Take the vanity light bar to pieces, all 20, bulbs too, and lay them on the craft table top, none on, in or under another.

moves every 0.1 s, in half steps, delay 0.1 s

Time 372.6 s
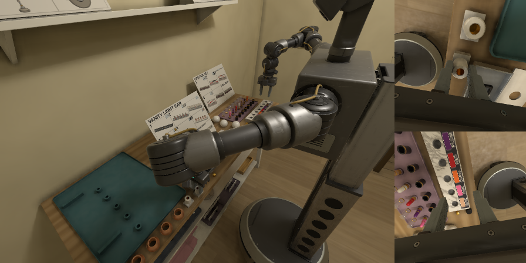C536 R608640535500600500579500439045e664555550 L489676375500600500422500563026e481574324

L500502498500500500510
hold
L500500500
hold
hold
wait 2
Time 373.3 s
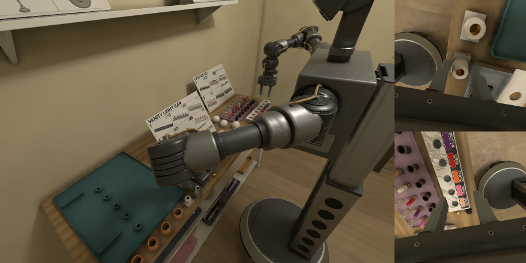C536 R608640535500600500579500439045e664555550 L489676375500600500422500563036e481575324

L500492500
L502484500500500500505
L502474502
L503468508
L508466523
L513468541
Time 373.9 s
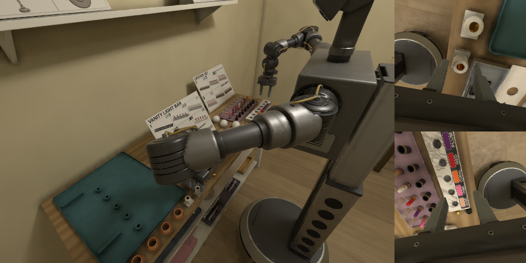C536 R608640535500600500579500439045e664555550 L490672375500600500422500563041e481572323

L518476555
L519486567
L521494576500502500500
L523500578
L523500578500502500500
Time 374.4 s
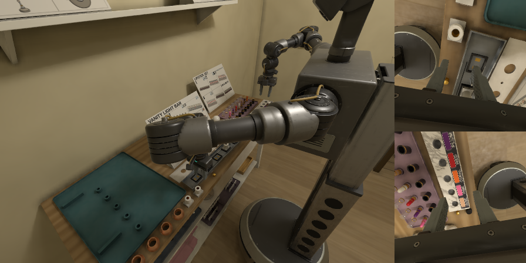C536 R608640535500600500579500439045e664555550 L494667390500600500423500563041e478570338

L521500576500502500500
L523500574
L521500570
L518500553500502500500
L512500535
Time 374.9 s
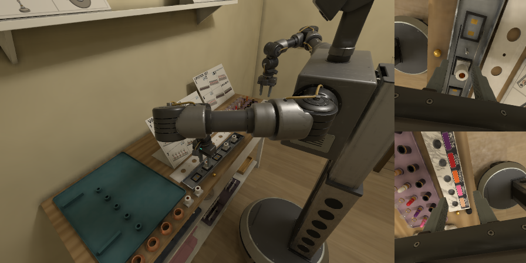C536 R608640535500600500579500439045e664555550 L500667409500600500423500564041e477571360

L507500519
hold
hold
hold
L500504500
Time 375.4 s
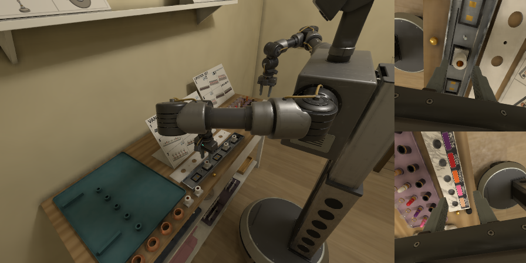C536 R608640535500600500579500439045e664555550 L501667414500600500424500565041e478571365

L500510500500500500503
L502518502
L502524502500500500497e501506510
L500526502
L498526502
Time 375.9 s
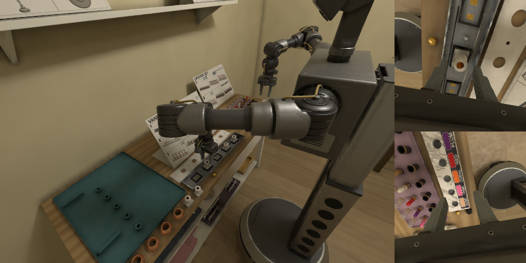C536 R608640535500600500579500439045e664555550 L502670414500600500424500565044e478573366

L500520500
L502514500
hold
hold
L500500500
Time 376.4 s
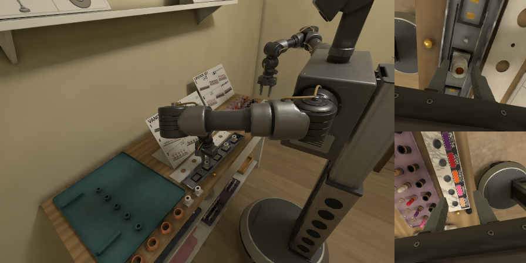C536 R608640535500600500579500439045e664555550 L502675414500600500424500565038e478576367

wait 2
L500500500500500500495
hold
L500500500500500500495
L500500500500500500495
hold
L500500498500500500495
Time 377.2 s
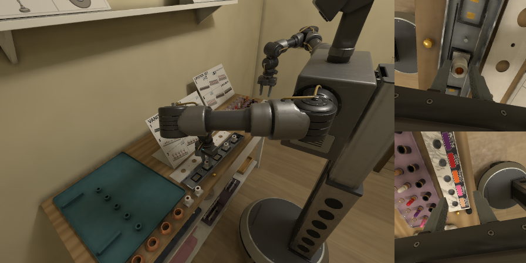C536 R608640535500600500579500439045e664555550 L501675415500600500424500565033e478576367

hold
L500500500500500500495
hold
L500500502500500500495
hold
L498500500502500500495
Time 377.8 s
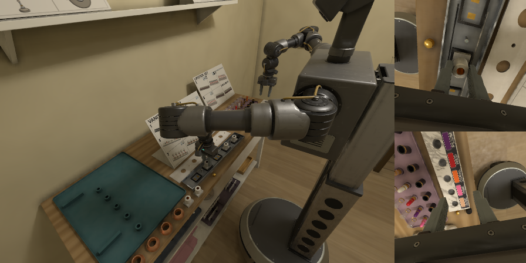C536 R608640535500600500579500439045e664555550 L502675414500600499424500565027e478576367

L498500500
hold
L500500502500500500504
hold
hold
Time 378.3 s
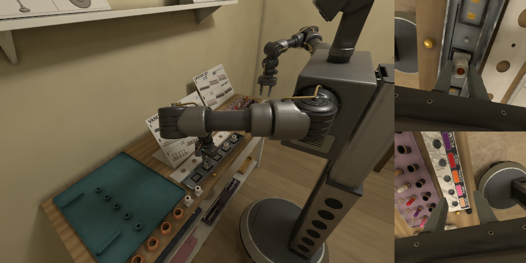C536 R608640535500600500579500439045e664555550 L502675414500600500424500565026e478576367

L498498500
hold
L498496500
L498494500
L498490502
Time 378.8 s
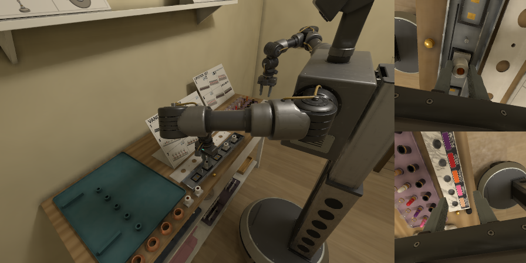C536 R608640535500600500579500439045e664555550 L502674414501600500424501565026e478576367

L496486502
L496480502
L498476500
L502472498
L504470498
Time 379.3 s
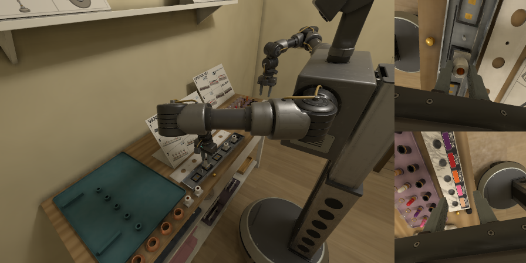C536 R608640535500600500579500439045e664555550 L501670415500600500424500565026e478573366

L502476500
L500484502
hold
hold
hold
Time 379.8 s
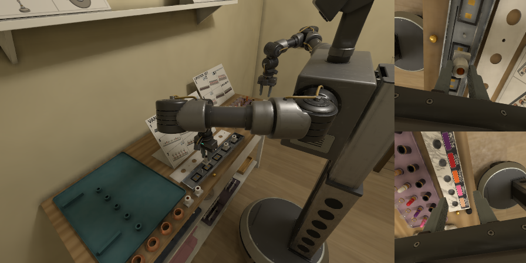C536 R608640535500600500579500439045e664555550 L501665415500600500424500565026e478570366

L501500492
L499500482
L498502464500498500500
L497502452
L498502442500498500500
L498500440
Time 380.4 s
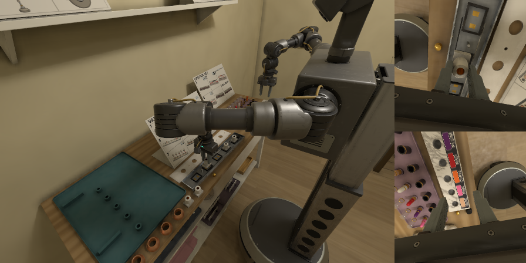C536 R608640535500600500579500439045e664555550 L501666408500600500423500564026e477570359

L496498438500498500500e500492442
L492496437
L494500443498498500500
L495506450
L496512464
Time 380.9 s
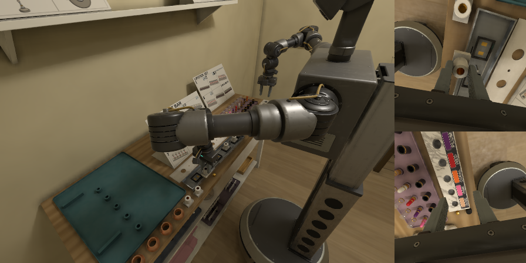C536 R608640535500600500579500439045e664555550 L500666393500600500423500563026e477569344

L498518478
L501522492
L500522498
L500522500
L502522498
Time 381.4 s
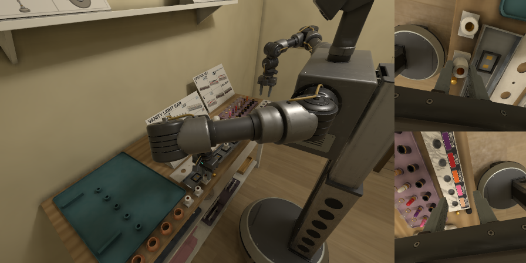C536 R608640535500600500579500439045e664555550 L499670388500600499422501563026e478572339

L502522498502500500500
L500520500
L500514500
L502510500
L502506500
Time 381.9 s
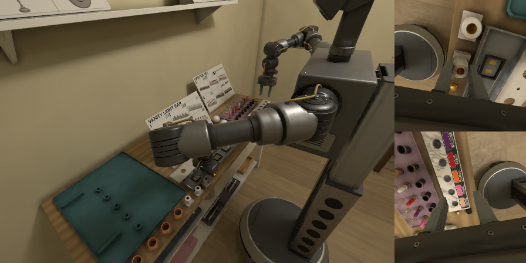C536 R608640535500600500579500439045e664555550 L499675388500600500422500563026e478576339

L500504500
L500502500
hold
hold
L500502500500500500514
L500502500500500500510
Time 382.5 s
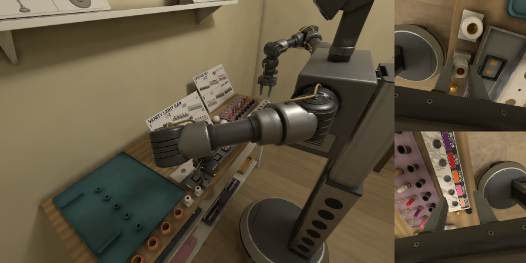C536 R608640535500600500579500439045e664555550 L500676388500600500422500563026e478577339

hold
hold
hold
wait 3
L500492500
L498484500500500500504
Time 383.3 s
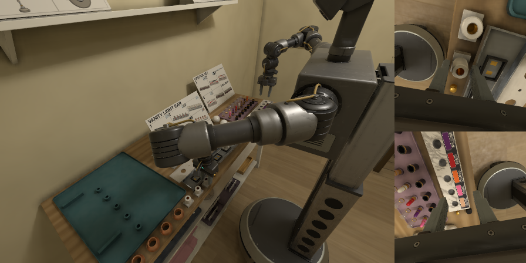C536 R608640535500600500579500439045e664555550 L500677388500600500422500563036e478577339

L498472498
L498458494500500500513
L495442488
L489432479500500500517
L482424467e511442451
